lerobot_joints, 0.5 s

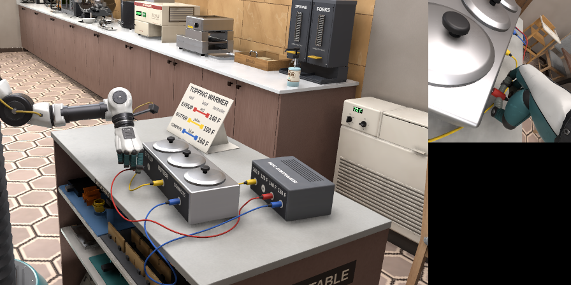R joints 35 12 60 -27 -88 81, 542 -442 27, 2 0 -100, 5 -100 0, 3, tips 18 34 106, 18 58 108, 6 45 63, -10 43 56, -22 42 51. Torso joints 387. Base. Camera 270 -1777 600, 34 88 -33, 94 -35 5
{"j1.pos": 35.4, "j2.pos": 11.9, "j3.pos": 60.1, "j4.pos": -26.8, "j5.pos": -87.7, "j6.pos": 80.6, "grip.pos": 3, "thumb_x.pos": 18.3, "thumb_y.pos": 33.7, "thumb_z.pos": 105.8, "index_x.pos": 18.5, "index_y.pos": 58.3, "index_z.pos": 107.8, "middle_x.pos": 6.4, "middle_y.pos": 45.1, "middle_z.pos": 62.8, "ring_x.pos": -10.1, "ring_y.pos": 43.3, "ring_z.pos": 55.8, "little_x.pos": -21.9, "little_y.pos": 41.9, "little_z.pos": 51.0, "t1.pos": 387.3, "forward.pos": 0.0, "left.pos": 0.0, "turn_left.pos": 0.0}

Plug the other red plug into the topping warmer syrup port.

{"j1.pos": 37.3, "j2.pos": 11.6, "j3.pos": 57.1, "j4.pos": -27.2, "j5.pos": -86.7, "j6.pos": 80.7, "grip.pos": 1, "thumb_x.pos": 18.5, "thumb_y.pos": 37.1, "thumb_z.pos": 103.3, "index_x.pos": 19.3, "index_y.pos": 52.3, "index_z.pos": 104.6, "middle_x.pos": 6.4, "middle_y.pos": 45.1, "middle_z.pos": 62.8, "ring_x.pos": -10.4, "ring_y.pos": 42.8, "ring_z.pos": 56.2, "little_x.pos": -21.5, "little_y.pos": 41.9, "little_z.pos": 51.0, "t1.pos": 387.3, "forward.pos": 0.1, "left.pos": -0.1, "turn_left.pos": 0.0}
